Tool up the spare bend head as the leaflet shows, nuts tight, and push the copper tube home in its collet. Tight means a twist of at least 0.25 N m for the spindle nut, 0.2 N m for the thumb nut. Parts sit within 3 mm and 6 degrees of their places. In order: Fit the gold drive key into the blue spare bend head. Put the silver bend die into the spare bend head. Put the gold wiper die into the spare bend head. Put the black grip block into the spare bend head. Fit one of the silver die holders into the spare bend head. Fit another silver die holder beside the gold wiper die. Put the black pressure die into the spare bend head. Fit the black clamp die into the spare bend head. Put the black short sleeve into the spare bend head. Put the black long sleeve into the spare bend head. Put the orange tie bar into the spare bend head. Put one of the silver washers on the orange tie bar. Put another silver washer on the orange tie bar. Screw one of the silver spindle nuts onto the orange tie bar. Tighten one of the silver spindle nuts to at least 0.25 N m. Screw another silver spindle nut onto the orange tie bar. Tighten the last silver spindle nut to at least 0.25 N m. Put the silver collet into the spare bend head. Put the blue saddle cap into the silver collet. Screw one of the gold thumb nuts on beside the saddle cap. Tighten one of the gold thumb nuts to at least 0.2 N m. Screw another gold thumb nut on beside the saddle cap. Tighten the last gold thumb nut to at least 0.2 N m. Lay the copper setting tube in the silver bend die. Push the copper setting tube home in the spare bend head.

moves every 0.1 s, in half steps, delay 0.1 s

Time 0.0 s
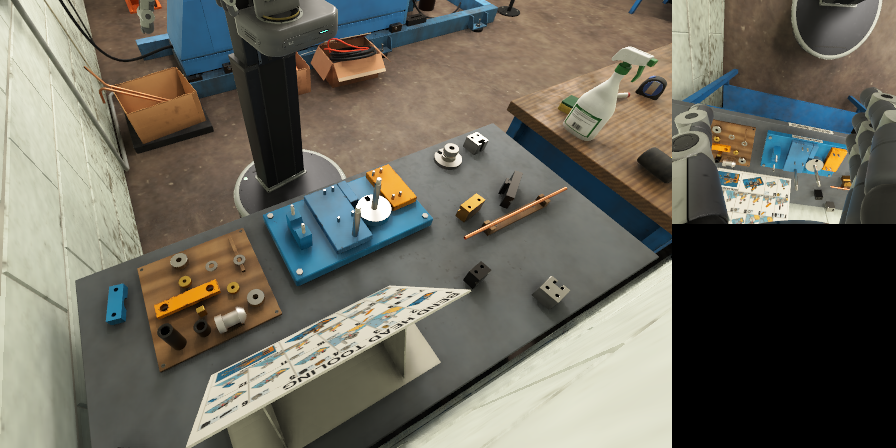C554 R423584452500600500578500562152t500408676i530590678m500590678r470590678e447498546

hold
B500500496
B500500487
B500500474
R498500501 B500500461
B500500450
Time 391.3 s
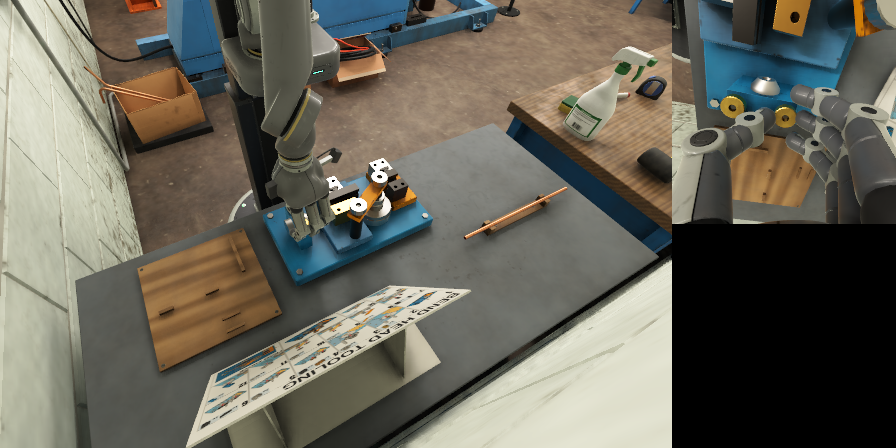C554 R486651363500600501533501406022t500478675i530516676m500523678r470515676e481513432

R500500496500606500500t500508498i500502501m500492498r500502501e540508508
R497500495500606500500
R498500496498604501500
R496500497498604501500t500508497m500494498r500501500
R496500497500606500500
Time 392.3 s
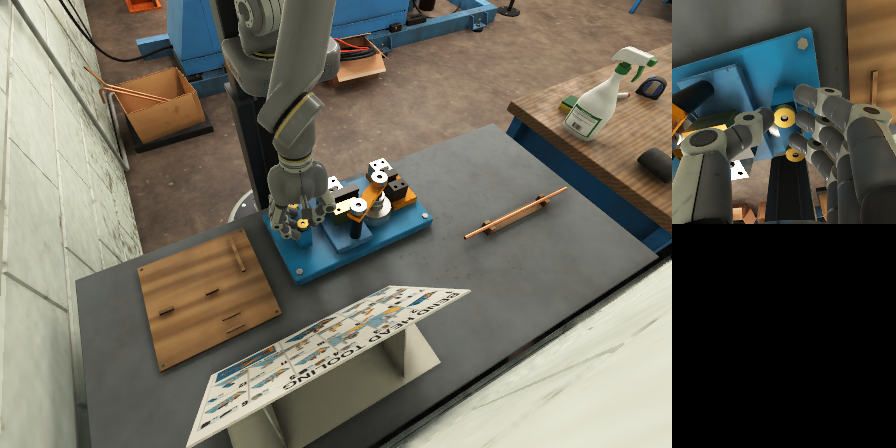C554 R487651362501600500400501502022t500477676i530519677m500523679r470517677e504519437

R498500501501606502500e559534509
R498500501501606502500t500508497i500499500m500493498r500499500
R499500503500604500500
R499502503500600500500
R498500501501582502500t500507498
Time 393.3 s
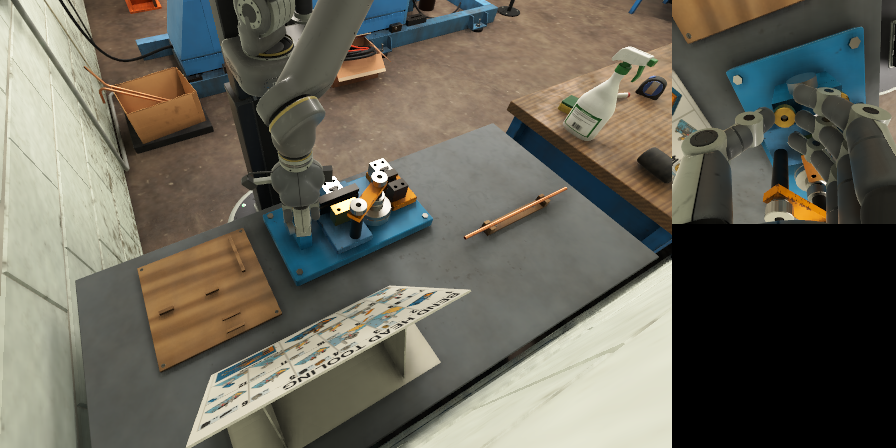C554 R486651362500600499486501599021t500478676i530518677m500523679r470516677e523533440

R501500502500496500500t500504499m500495498
R501498502500482500500t500501500m500498500r500499500
R499496503502464499500t500499500i500501500m500501500r500501500
R498490501502434499500t500498500i500503500m500502500r500502500
R498486501500408500500t500497499i500504500m500504500r500504500
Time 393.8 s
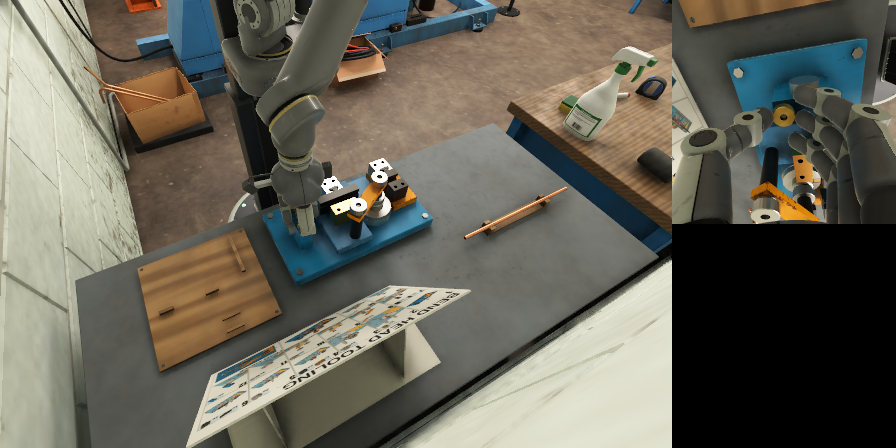C554 R486650362501600500449500586025t500476676i530520677m500524679r470518677e518528439

R500488500500396500500t500496500i500505500m500505500r500506500
R499494498500394500500i500505501m500503500r500506501
R499498498500394500500i500504501m500501499r500505501
R500498500500394500500i500503501m500499499
R500498500499396498500t500499500r500502501
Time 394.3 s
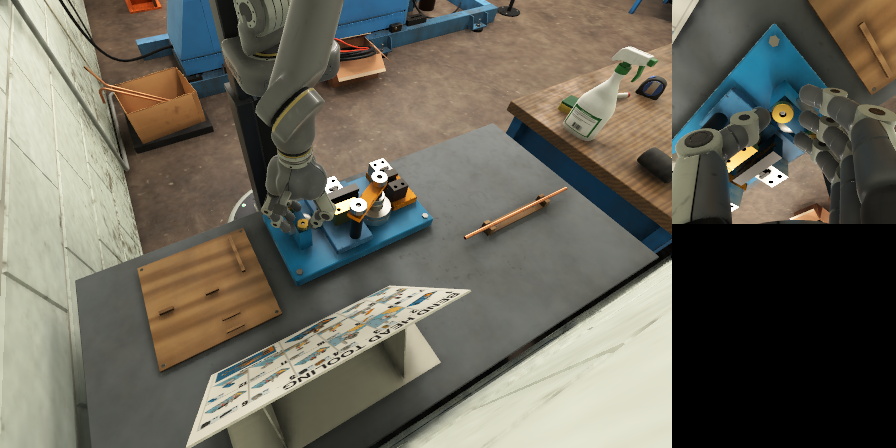C554 R486649362500600501400500500031t500472676i530525678m500527678r470525678e504519438

R499500498499396498500
R499500498500396500500i500501500r500501500
R500498500500396500500
R503498501500396500500
R500500500500396500500
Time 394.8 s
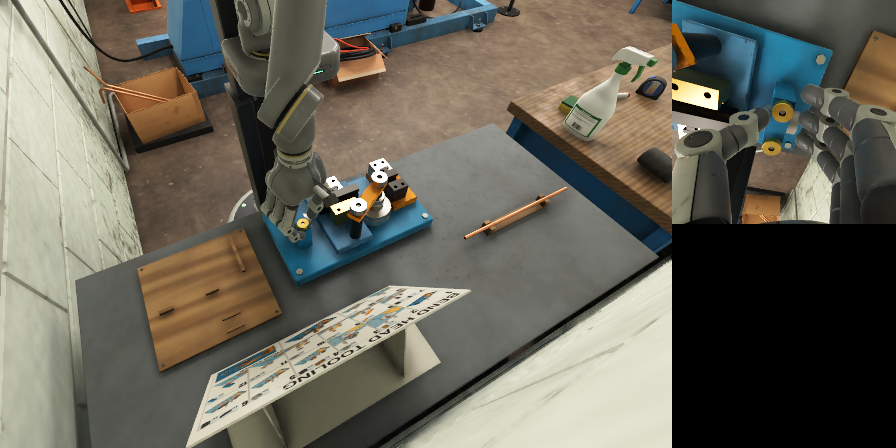C554 R487648362500600500447500415032t500472676i530526678m500527678r470526678e491514436

R500500500500394500500
R500500500499396498500
R500500500501396497500
R500500500500396500500
R502500499500396500500
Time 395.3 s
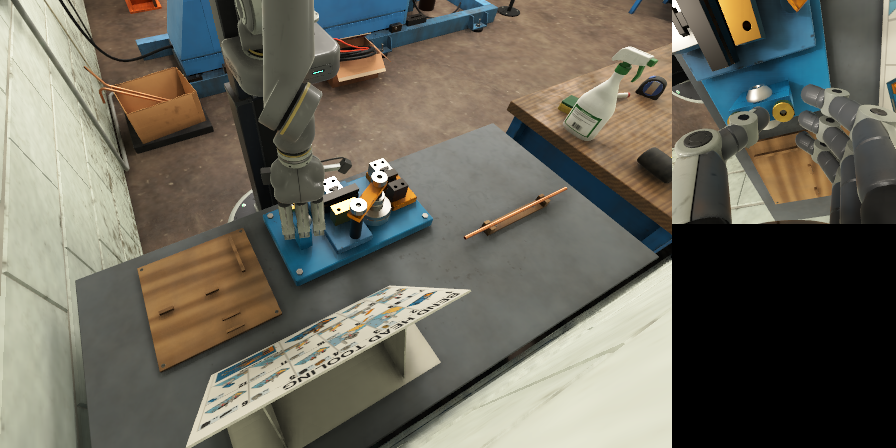C554 R486649362500600500536500407032t500472676i530526678m500527678r470526678e481511434

R501498502500394500500
R500498500500394500500
R500502500500396500500e478500493
R501506502500396500500
R501510502500396500500
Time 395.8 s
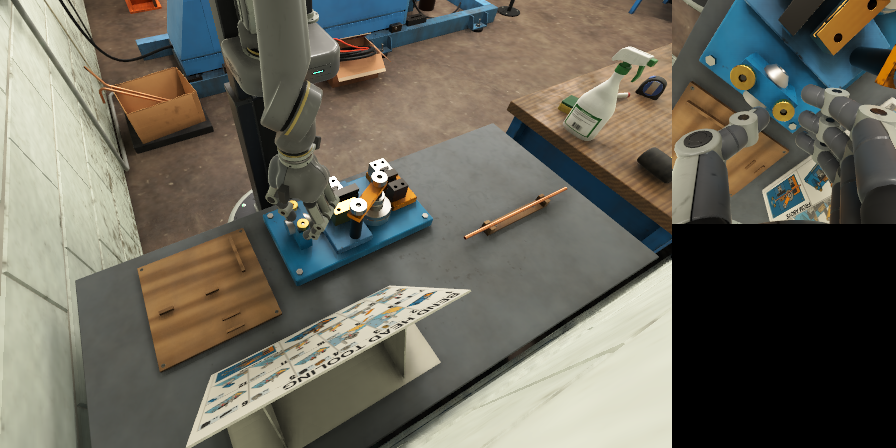C554 R486649362500600500600500493032t500472676i530527678m500527678r470526678e473511432

R498512501500396500500
R498512501500398500500
R500506500500418500500
R500502500500442500500
R500500500500468500500
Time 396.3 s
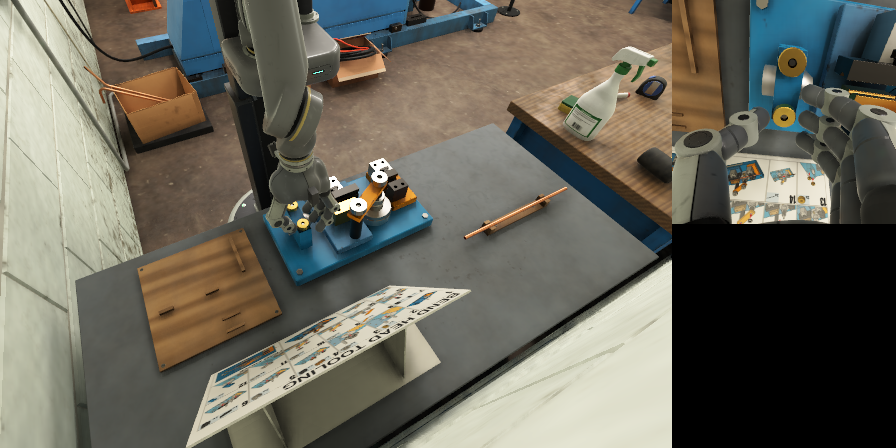C554 R486651362500600500578500562032t500472676i530527678m500527678r470526678e466512429

hold
hold
Rt500505500i500496500m500496500r500497500
R500500500499504498500i500495500r500496500
R500500500499506498500t500505500i500495500m500496500r500496500
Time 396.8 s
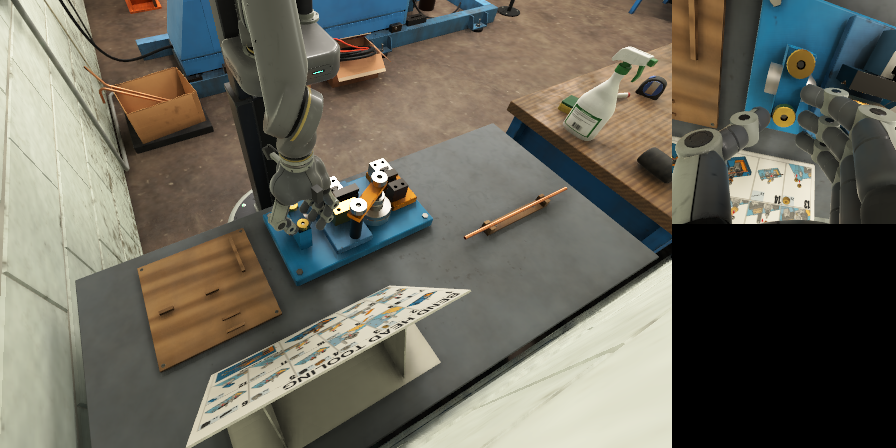C554 R486651362500600499577500564025t500475676i530523678m500524678r470523678e466512429

R500500500500506500500t500504500i500496500m500496500r500496500
R501500502500510500500t500508497i500497499m500497499r500498499
R501500502500520500500t500515494i500494498m500493498r500495498
R501500502500538500500t500517493i500494497m500492497r500494498
R503498501500558500500t500513495r500496499
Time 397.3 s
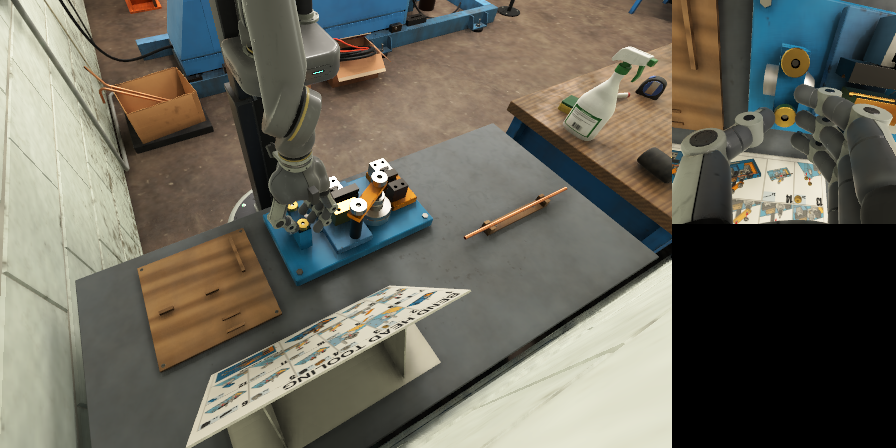C554 R485651362500600499587500549021t500479675i530517676m500523678r470518676e467512429

R504498503502580499500i500497499m500490497r500497499
R505498502502598499500t500511496r500499500
R505500502501608502500t500510497i500500501m500490497
R505500502501610502500t500509497m500491498
R504500500500608500500i500501501r500501501
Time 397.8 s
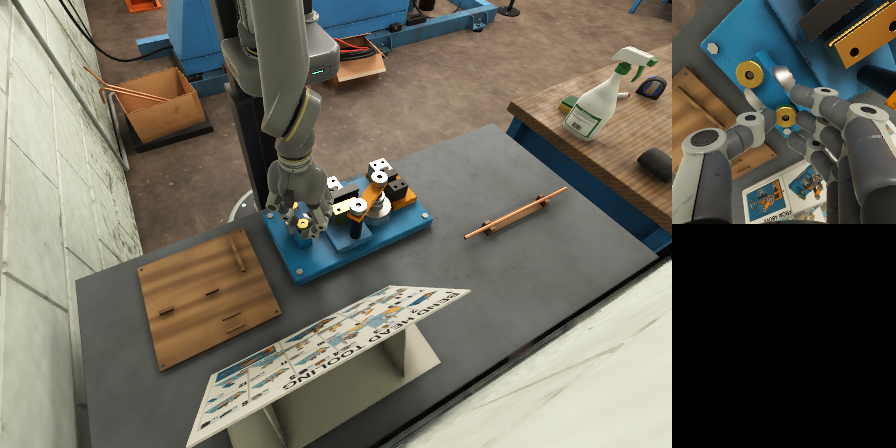C554 R486651363499600500592501460020t500479675i530515676m500523678r470516676e475512431

R504500498500608500500t500508498i500501501m500492498e539504509
R504500498500608500500t500507498i500502501m500493498r500502501
R503500496500608500500t500506498
R501500497500608500500t500505498i500502500m500495498r500502500
R501500497500610500500
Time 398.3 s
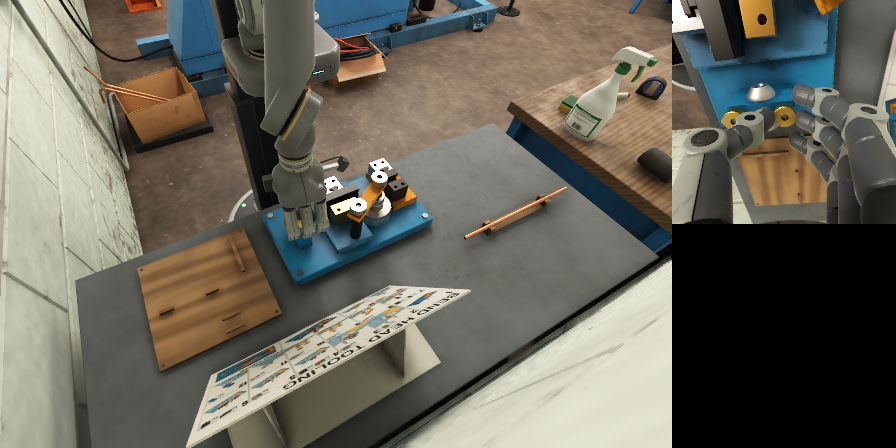C554 R486651363500600501512501401021t500478676i530517677m500523678r470518677e484513433

R501500497498608501500t500504498i500502500r500502500
R499500498498608501500t500505498i500501500r500501500
R499500498500608500500t500507498i500499500m500494498r500499500e545512508
R499502498500608500500t500509497
R499502498500608500500t500510496i500498499m500493498r500497499
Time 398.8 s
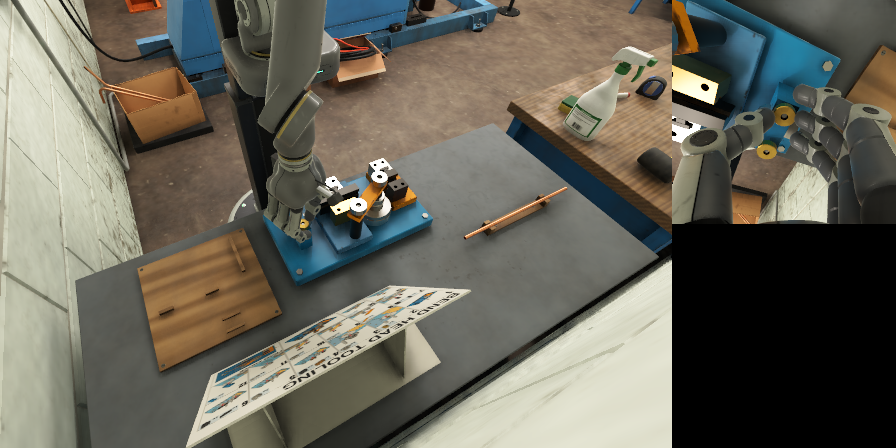C554 R487651363501600501414501449021t500478675i530517677m500522678r470518677e496516435

R497500499500608500500t500510497
R497502499501608502500t500509497i500499500r500499500
R498502496501608502500
R496504497501608502500t500506498m500494498r500501500
R496504500501606502500t500501500i500503501m500496499r500503501
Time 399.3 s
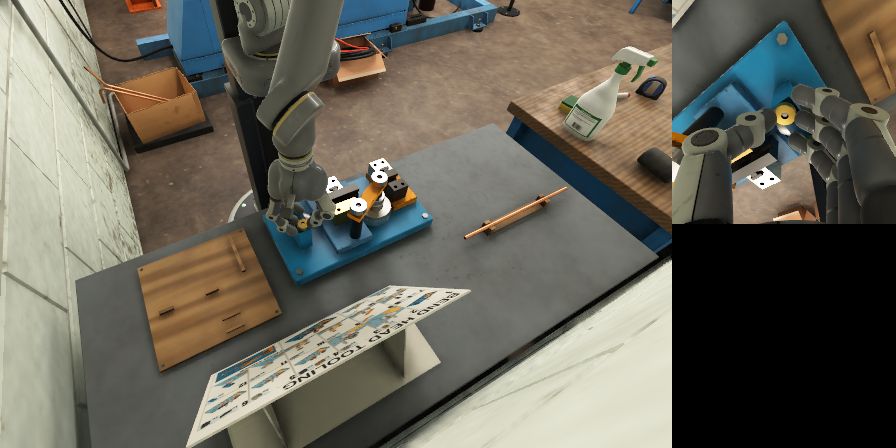C554 R487651362501600500408501540018t500480675i530516677m500522678r470517676e509522438

R496506502501608502500
R496506502501604502500
R496506500501584502500t500502500i500501500
R498506501501560502500
R496506502501532502500
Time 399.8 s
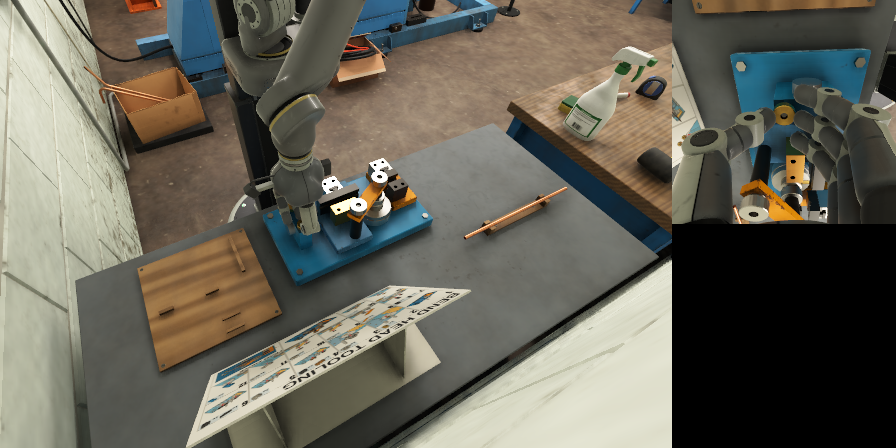C554 R486651362501600500470501595020t500478675i530519677m500521677r470519677e521531440

R497506504500510500500
R496506502
hold
R500500500500500500500
hold
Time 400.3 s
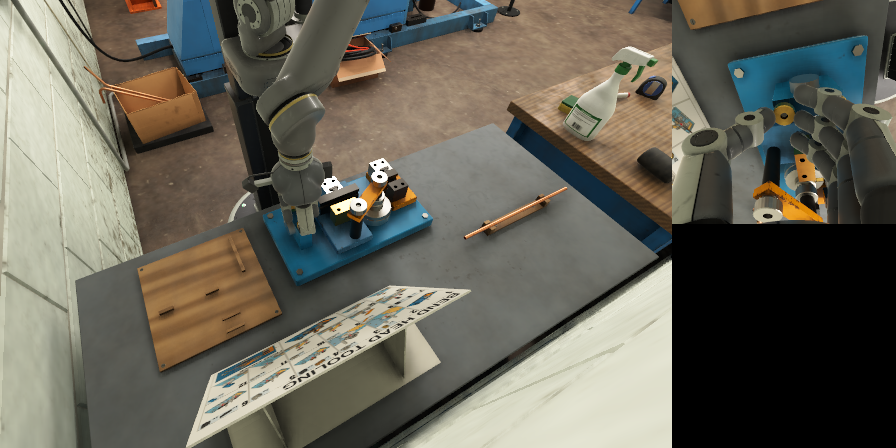C554 R486650362501600499475502597019t500479675i530519677m500521678r470519677e521531440

hold
Rt500503499
hold
R500500500500500500500
Rm500496499
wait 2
R498504501m500497499
R496506502503498501500t500501500m500499500
R496498502t500499500i500501500m500501500r500501500
R496488502t500498500i500503500m500503500r500503500
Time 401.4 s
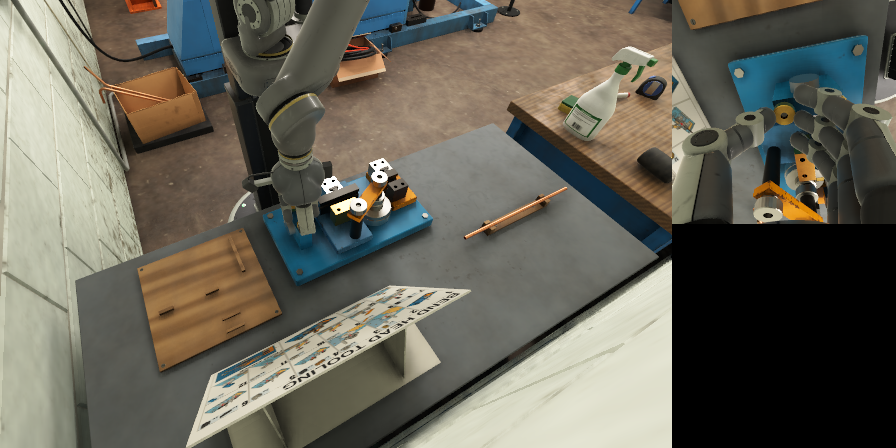C554 R486650362501600500474501597020t500478676i530519677m500521678r470519677e521531440

R499480503t500497500i500504500m500504500r500504500
R501478502t500493500i500507500m500506500r500507500
R500486500m500504500
Rt500495500i500505500
hold
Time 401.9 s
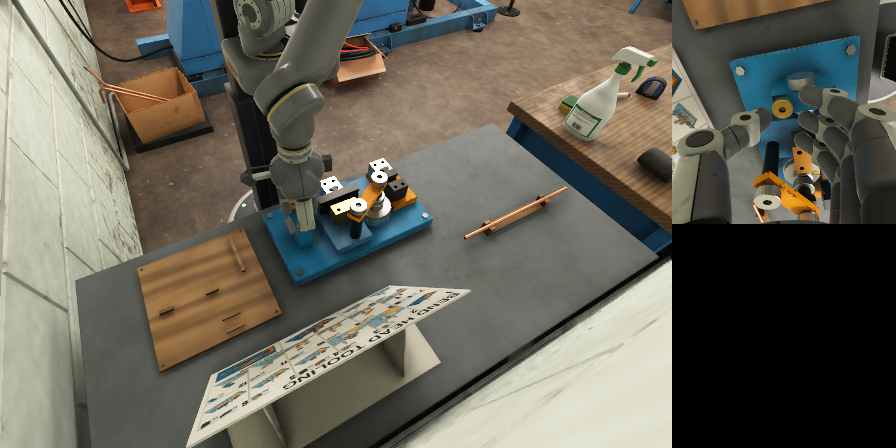C554 R486646362501600500474500597032t500472676i530526677m500527678r470526677e520529442

Ri500502500
Rt500498500i500501501m500501500r500502501
Rt500490503i500515504m500509503r500515504
Rt500470507i500544504m500529506r500545504
Rt500451504i500576490m500549503r500576490
Rt500448497i500571482m500549497r500571482
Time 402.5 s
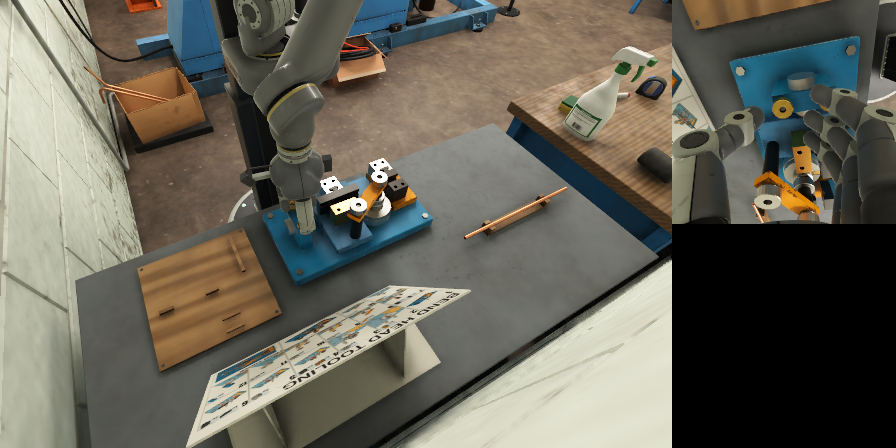C554 R486646362501600500474500597069t500453681i530557683m500546683r470557683e520529442

Rt500465494i500546481m500535494r500546481
Rt500481495i500521487r500521487
Rt500489496i500513490r500513490
Rt500494498i500509493r500509493
R500500500500498500500t500502499m500496500
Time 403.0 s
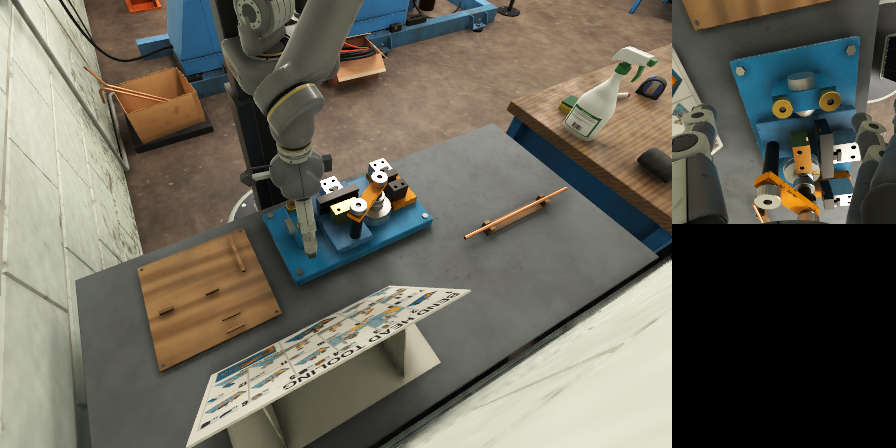C554 R486646362501600500474500597152t500408676i530623659m500590678r470623659e520529442

R500500500501490502500t500511500m500488500
R499500498501478502500t500511500m500488500
R501502497504470503500t500510499m500489499
R502502499505464502500t500508499m500489499
R500500500504460503500t500507500m500489500
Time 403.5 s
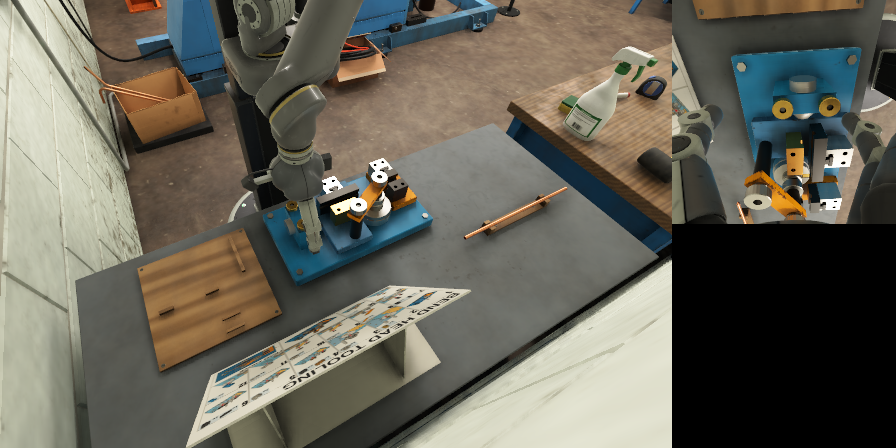C554 R486647362499600502457498590130t500421676i530625657m500575678r470625657e518528440

R500500500504458503500t500506500m500488500
R500500500504458503500t500507499m500487500
R499500498505460504500t500508499m500488500
R500500500505462504500t500508499m500488500
R502502499504464503500t500509500m500488500
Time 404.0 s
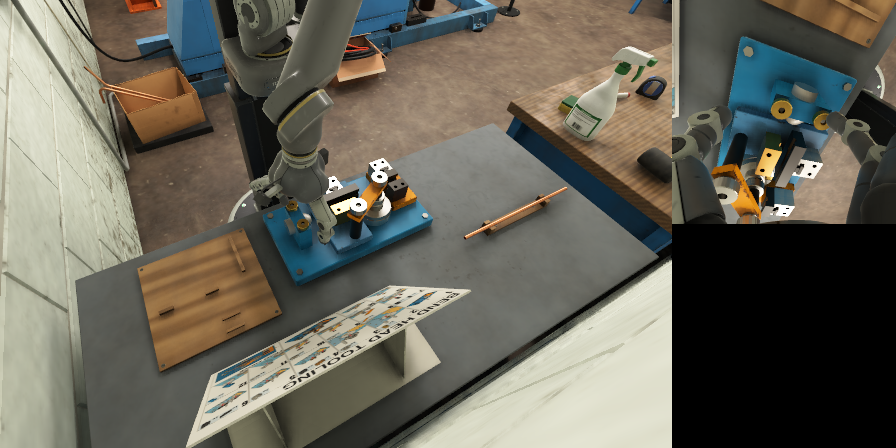C554 R486647362495600505425493565101t500431676i530625657m500556678r470625657e515526439

R502502499502468504500t500509500m500488500
R500502500502474504500t500510500m500488500
R500512500501484502500t500510500m500488500
R498522501t500510500m500488500
R498522501500498500500t500510500m500488500
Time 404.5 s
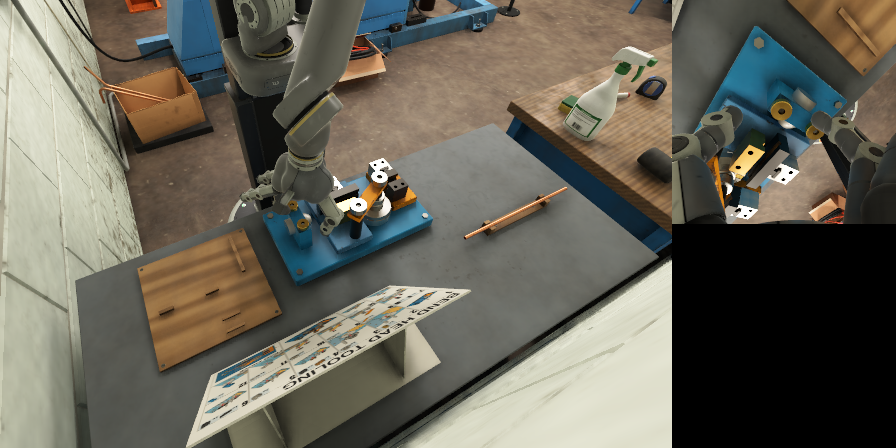C554 R487649362491599505411490545070t500444676i530625657m500538678r470625657e514526438

R500518500t500512500m500495500
R500510500t500512500m500495500
Rt500512500m500496500
Rt500512500
Rt500512500
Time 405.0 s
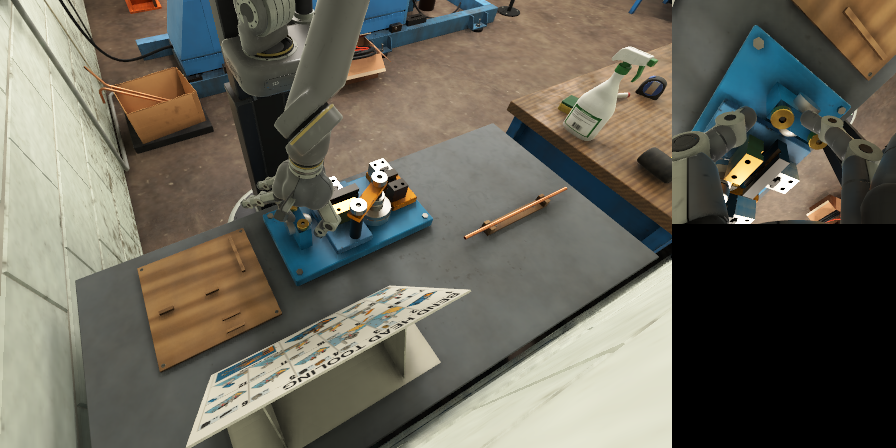C554 R486652362491599505411490545044t500460676i530625657m500528678r470625657e515527437

Rt500503500m500495499
Rt500509497i500497503m500483494r500497503
Rt500507500i500500499m500497500r500500499
R501498502500496500500t500511501i500501499m500498502r500501499
R503498501499492498500t500509501i500502498m500505502r500502498
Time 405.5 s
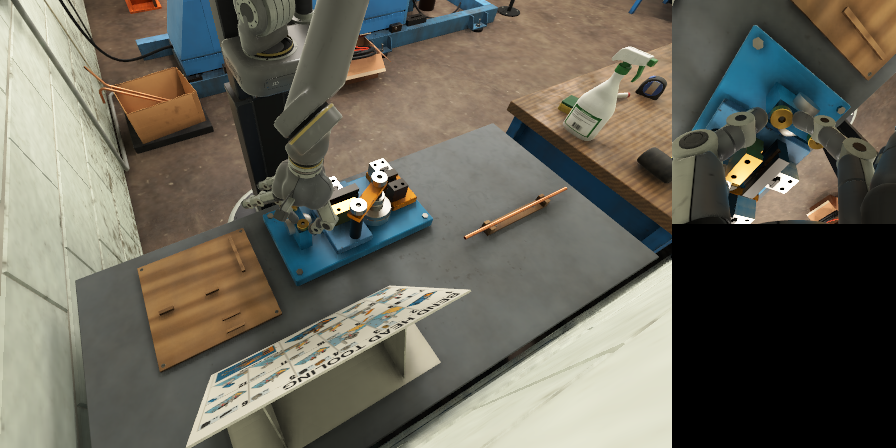C554 R486652362491599505411490544025t500472675i530623658m500520677r470623658e514527437

Rt500501500m500498500
R498500501500498500500t500508496i500495504m500482493r500495504
R498500501t500518491i500493506m500468485r500493506
Rt500524489i500493506m500464481r500492506
Ri500492506m500466482r500492506
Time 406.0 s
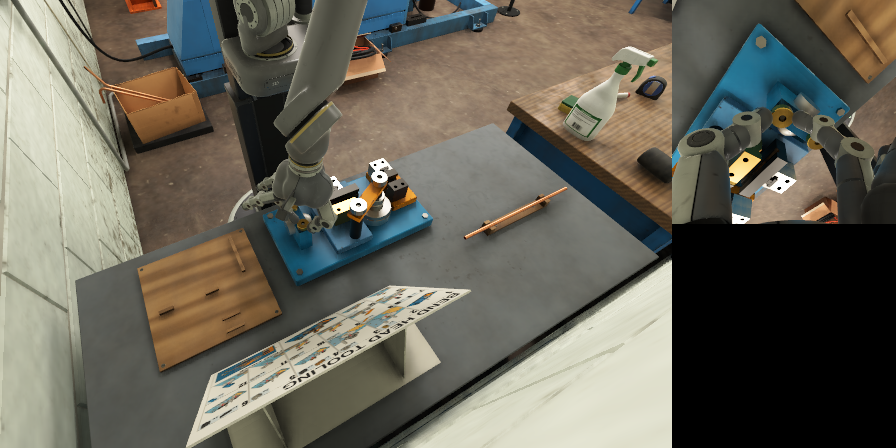C554 R486652362491600504409490541019t500476675i530620661m500519677r470620661e514526438

Rt500525489i500492506m500464482r500492506
R500498500500504500500i500492506r500492505
R500498500500526500500i500492505r500492505
R500500500500554500500i500492505r500492505
R500500500500580500500i500492505r500492505
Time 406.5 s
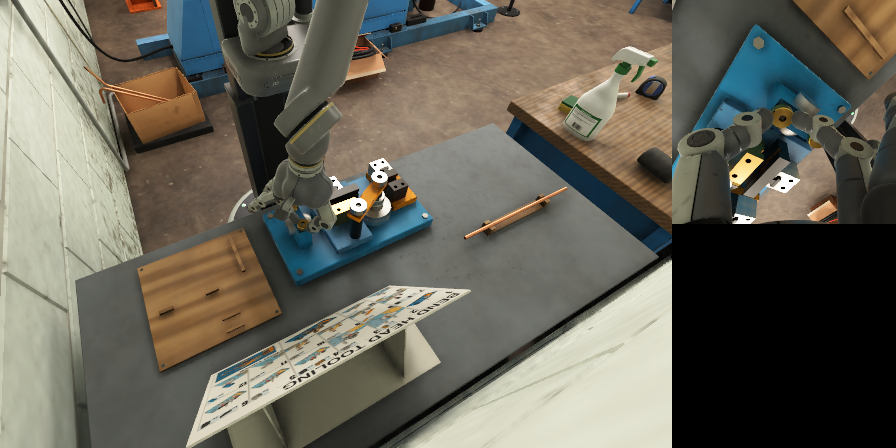C554 R486652362492599506417490554019t500476675i530608670m500518677r470607669e516529437

R499500498500596500500i500492505r500492505
R499500498500602500500r500492504
R499502498499598498500
R504502503500468500500
R505510502t500513495m500471484r500498501
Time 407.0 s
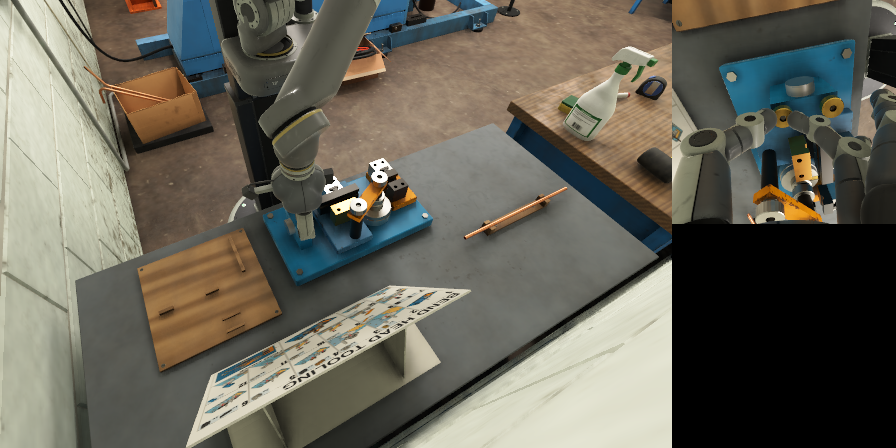C554 R485650362496600509465490593003t500486671i530599675m500513676r470596676e521534436

Ri500500499m500471484
R505510502502494499500t500513495m500469483
Ri500499500
R502500499500500500500i500496501
hold
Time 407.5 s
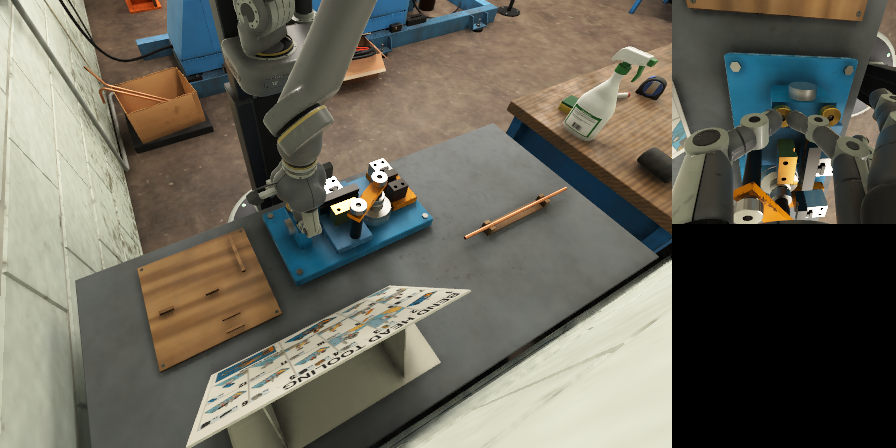C554 R485650362495600508454490588003t500486672i530597675m500513676r470595676e520533437

R502502499
hold
R500500500500500500500
hold
hold
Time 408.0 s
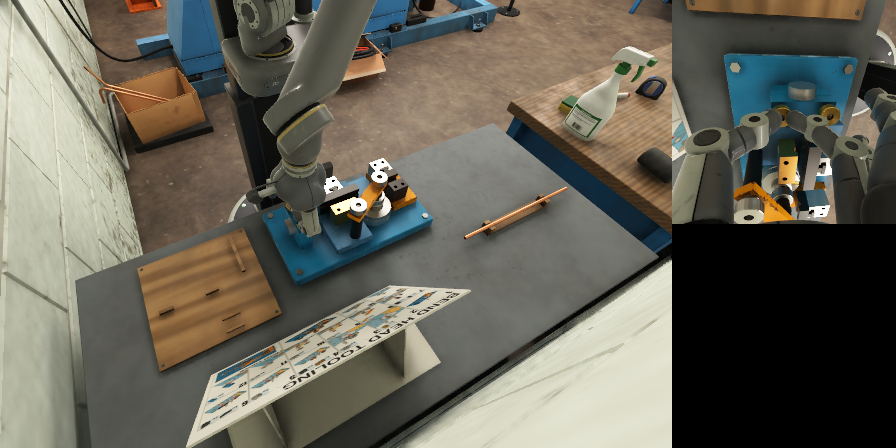C554 R485650362495600508454491589004t500485672i530594676m500512676r470595676e520533437

hold
R500500500500500500500
hold
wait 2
R503506501503498501500t500514493
R504510500504494500500t500510495i500505498m500475486r500504498
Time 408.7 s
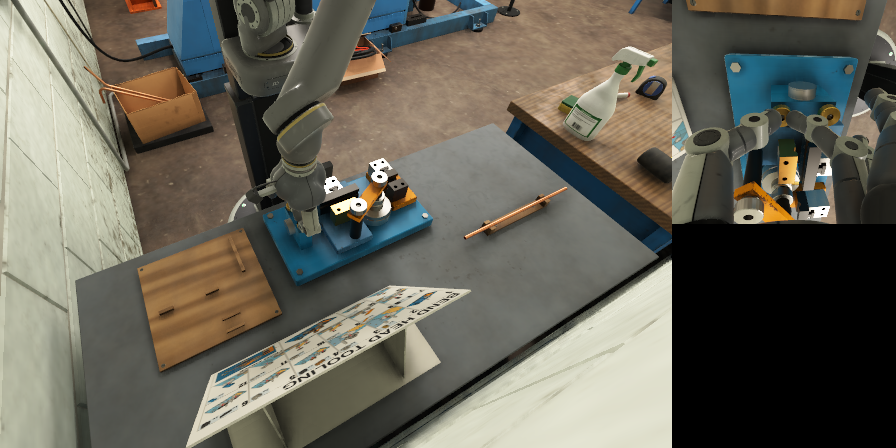C554 R485650362495600507454491589004t500485672i530594676m500512676r470595676e520533437

Rt500499500i500514493m500493495r500516491
R505510502502492499500t500488503i500521488m500510500r500517491
R508512503502466499500t500485504i500518489m500515502r500520487
R510512506504436498500t500482505i500514490m500516503r500515488
R510512506504414498500t500481506i500510492m500508502r500511491
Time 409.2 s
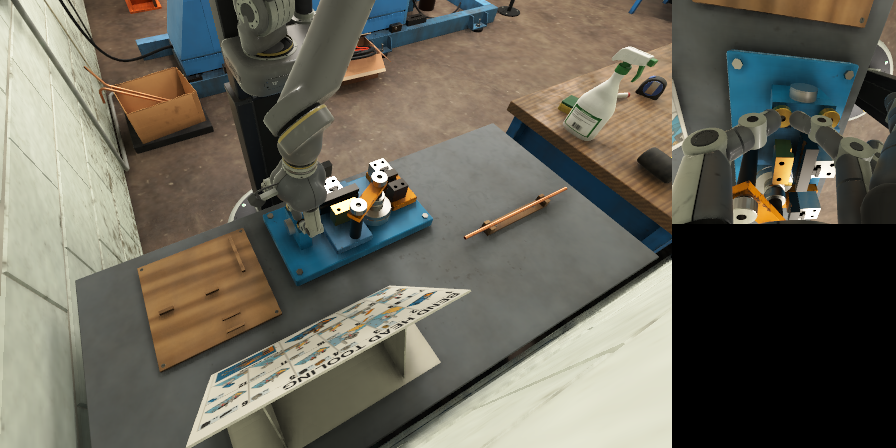C554 R486650361494600507438491578017t500482672i530615664m500523677r470616664e518530437

R505512504502402499500t500485504i500508494r500507494
R501502502499398498500t500496501
R499500503498398496500t500503500m500499500
R498500501499398494500t500505499
R498500501502400495500
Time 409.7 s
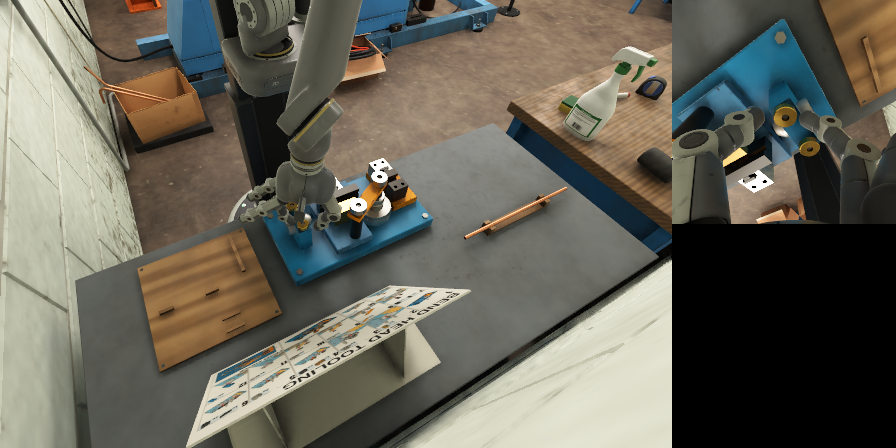C554 R487652363492600501401492493036t500467677i530625657m500527678r470625657e505520438

R498502501502414495500
R500504500502432495500
R500504500502456495500
R499504498503476496500
R500502500501490497500
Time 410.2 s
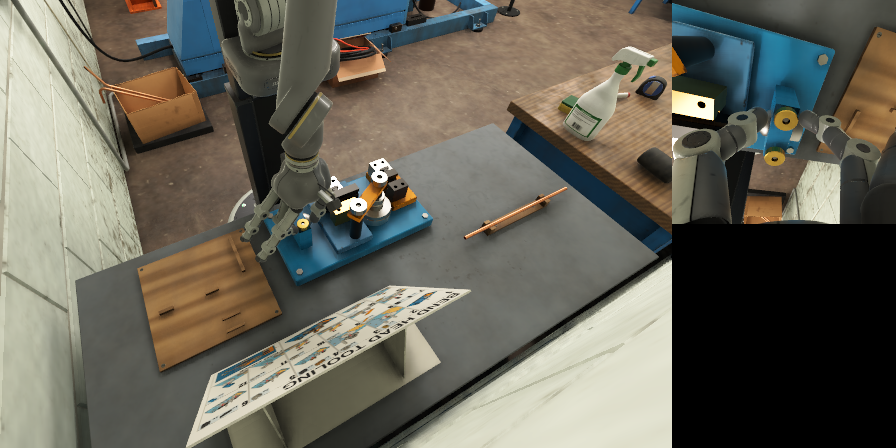C554 R487653363497600499425497433033t500470676i530625657m500527678r470625657e495516435

hold
R498500501
hold
hold
hold
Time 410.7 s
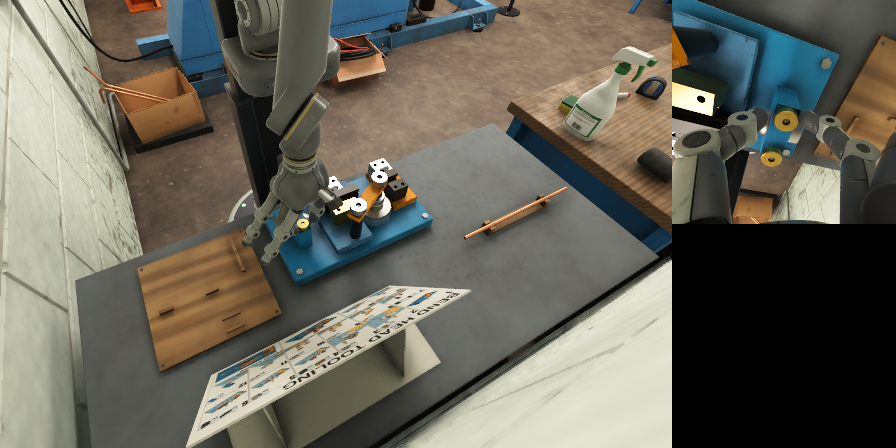C554 R487653363498600499427498431033t500470676i530625657m500527678r470625657e494516435

R497496499500502500500t500509500m500491500
R496492497499504503500t500512500m500488500
Rt500512500m500489500
R500498500500500500500t500505498i500499501m500491496r500498502
Rt500514493i500496504m500476488r500493506
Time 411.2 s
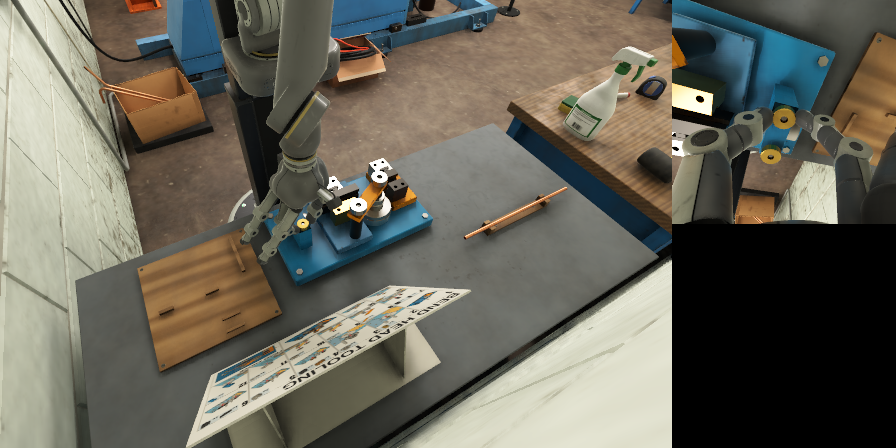C554 R487652363497600498426497433022t500476677i530625657m500522680r470624657e495515435

Rt500522488i500492507m500463479
Rt500523488i500491507r500492506
Rt500527488i500492507m500461480r500492506
Ri500492506r500492506
Rt500524490i500492505m500464482r500492505
